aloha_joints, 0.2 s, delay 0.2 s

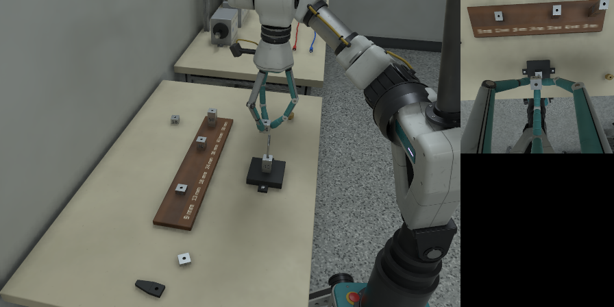R joints 139 45 -91 115 -57 100 27, 400 -110 165, 1 1 -100, -69 -72 -1, 19, tips 0 -22 198, 13 8 199, -10 5 198. Torso joints 180. Base. Camera 475 654 667, 1 -79 -61, -100 -2 0
[2.425, 0.782, -1.592, 2.008, -1.002, 1.748, 0.466, 0.11, 0.000, -0.022, 0.198, 0.013, 0.008, 0.199, -0.010, 0.005, 0.198, 0.180, 0.000, 0.000, 0.000]

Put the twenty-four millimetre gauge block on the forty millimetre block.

[2.422, 0.791, -1.590, 2.039, -0.990, 1.743, 0.493, 0.03, 0.000, -0.013, 0.196, 0.002, -0.003, 0.194, -0.002, 0.002, 0.195, 0.180, 0.000, 0.000, 0.000]
